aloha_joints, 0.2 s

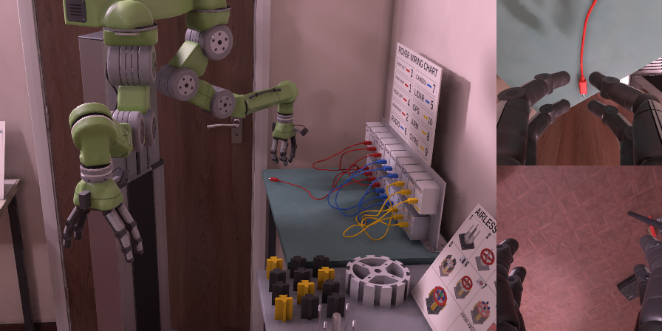R joints 63 6 87 23 111 158 44, 296 -618 297, 0 0 -100, 100 7 0, 126, tips 18 -74 147, 18 74 147, -18 74 147, -18 -74 147. L joints 66 -46 94 45 37 -113 57, 216 501 91, -1 0 -100, -8 -100 0, 19, tips 18 17 147, 18 -18 146, -18 -18 147, -18 18 147. Torso joints 822. Base. Camera 1062 -1501 918, -41 83 -37, 89 45 1
[1.147, -0.808, 1.634, 0.790, 0.641, -1.978, 0.994, 0.15, 0.018, 0.017, 0.147, 0.018, -0.018, 0.146, -0.018, -0.018, 0.147, -0.018, 0.018, 0.147, 1.098, 0.099, 1.525, 0.409, 1.936, 2.763, 0.768, 1.00, 0.018, -0.074, 0.147, 0.018, 0.074, 0.147, -0.018, 0.074, 0.147, -0.018, -0.074, 0.147, 0.822, 0.000, 0.000, 0.000]

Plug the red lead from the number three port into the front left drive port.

[1.158, -0.826, 1.595, 0.797, 0.603, -1.906, 1.045, 0.15, 0.018, 0.017, 0.147, 0.018, -0.018, 0.146, -0.018, -0.019, 0.146, -0.018, 0.018, 0.146, 1.097, 0.099, 1.526, 0.408, 1.936, 2.764, 0.768, 1.00, 0.018, -0.074, 0.147, 0.018, 0.074, 0.147, -0.018, 0.074, 0.147, -0.018, -0.074, 0.147, 0.822, 0.000, 0.000, 0.000]
